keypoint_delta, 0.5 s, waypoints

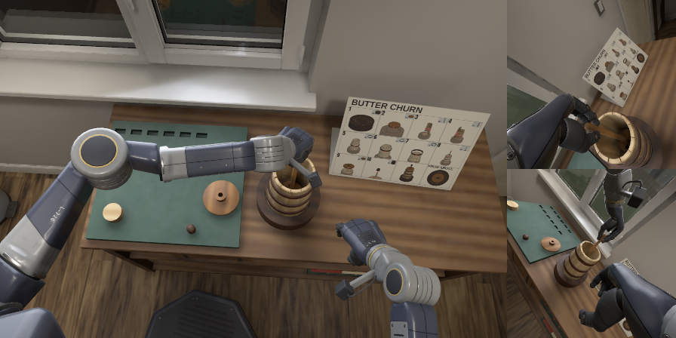R 214 841 159, 0 100 1, -32 -1 95, 29, tips 15 17 124, 15 77 125, 6 44 74, -10 40 66, -21 39 59. L 112 848 380, 1 100 0, -62 0 -78, 4, tips 15 -35 124, 24 -55 125, 6 -53 125, -10 -43 56, -22 -42 51. Base. Camera 1195, 0 92 39, 100 0 0

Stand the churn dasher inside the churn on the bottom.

R500500500501500496498500504t500500500i500500500m500500500r500500500l500500500 L500502500503500503497500496t501493498i499505498m501502499r500501500l500500500 B500500500
